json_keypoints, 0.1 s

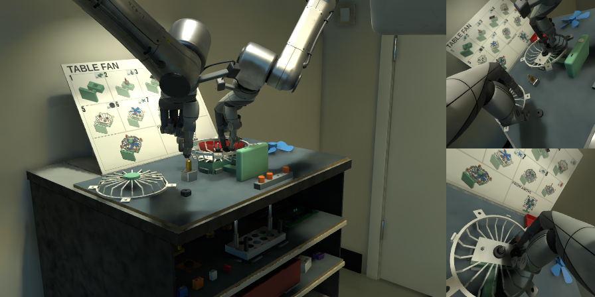R 634 -65 65, 0 2 -100, 97 -24 0, 13, tips 15 29 134, 17 69 136, 7 48 72, -11 44 63. L 520 145 112, 0 0 -100, -94 35 0, 17, tips 15 -27 134, 16 -74 136, 7 -47 80, -11 -43 71. Camera -245 675 346, 75 -62 -25, -64 -77 -2
{"right": {"points": [633.5, -67.3, 185.1, 617.5, -60.8, 65.2, 649.5, -68.7, 65.1], "thumb": [15.0, 28.9, 134.3], "index": [17.5, 68.6, 135.6], "middle": [6.7, 47.6, 72.2], "ring": [-10.6, 44.3, 63.0]}, "left": {"points": [519.2, 145.3, 232.3, 502.1, 151.7, 112.2, 537.0, 138.7, 112.3], "thumb": [14.7, -27.1, 134.0], "index": [16.4, -74.3, 135.6], "middle": [7.1, -46.6, 79.7], "ring": [-10.7, -43.5, 70.8]}}

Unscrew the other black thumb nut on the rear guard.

{"right": {"points": [631.1, -64.2, 183.2, 619.2, -51.8, 63.1, 644.2, -76.2, 63.3], "thumb": [15.3, 27.6, 134.3], "index": [16.5, 70.6, 135.6], "middle": [6.7, 47.6, 74.2], "ring": [-10.6, 43.3, 64.0]}, "left": {"points": [519.6, 145.8, 232.2, 502.4, 152.2, 112.1, 537.4, 139.1, 112.3], "thumb": [14.1, -27.3, 133.9], "index": [16.2, -74.1, 135.5], "middle": [7.0, -46.7, 80.0], "ring": [-10.7, -44.1, 70.4]}}
